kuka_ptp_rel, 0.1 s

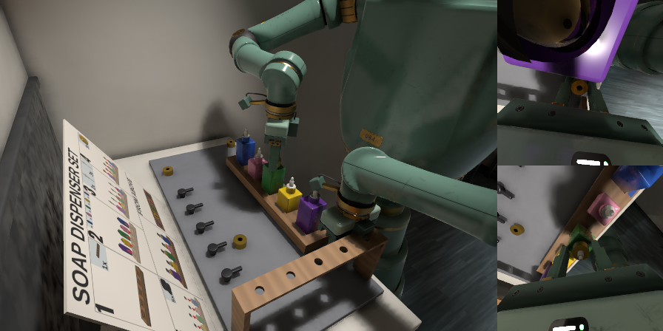R joints 62 34 -84 119 100 -113 160, 335 -108 134, 0 0 -100, -64 -77 1, 43. L joints 50 34 -89 112 -162 98 140, 310 120 27, 0 0 -100, -100 0 0, 29. Torso joints 451. Base. Camera 687 368 493, -42 -73 -54, -88 48 4

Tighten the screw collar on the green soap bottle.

R: GRIP(47.5)
L: GRIP(0.0)
